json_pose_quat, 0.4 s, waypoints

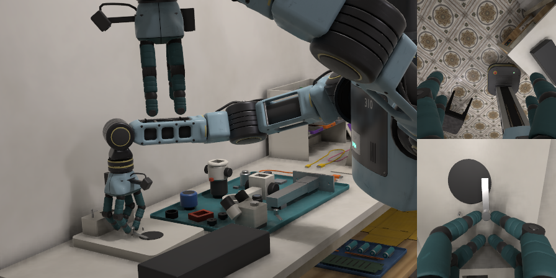R 584 -370 46, 0 0 -100, 69 72 0, 10, tips 19 -13 132, 19 13 131, -19 10 130, -19 -9 130. L 494 237 430, 0 0 -100, 0 -100 0, 112, tips 19 66 131, 19 -66 131, -19 -66 131, -19 66 131. Base. Camera 526 1186 567, -9 -97 -20, -99 11 -5
{"right": {"position": [0.584, -0.370, 0.046], "rotation": [0.000, 0.372, 0.928, -0.002], "gripper": 0.010, "thumb": [0.019, -0.013, 0.132], "index": [0.019, 0.013, 0.131], "middle": [-0.019, 0.010, 0.130], "ring": [-0.019, -0.009, 0.130]}, "left": {"position": [0.494, 0.237, 0.430], "rotation": [0.000, -1.000, 0.000, 0.001], "gripper": 0.112, "thumb": [0.019, 0.066, 0.131], "index": [0.019, -0.066, 0.131], "middle": [-0.019, -0.066, 0.131], "ring": [-0.019, 0.066, 0.131]}, "base": [0.000, 0.000, 0.000]}

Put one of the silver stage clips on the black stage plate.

{"right": {"rotation": [0.002, 0.375, 0.927, -0.001], "gripper": 0.015, "thumb": [0.019, -0.016, 0.131], "index": [0.019, 0.016, 0.131], "middle": [-0.019, 0.013, 0.131], "ring": [-0.019, -0.012, 0.130]}, "left": {"rotation": [0.000, -1.000, 0.000, 0.000]}}
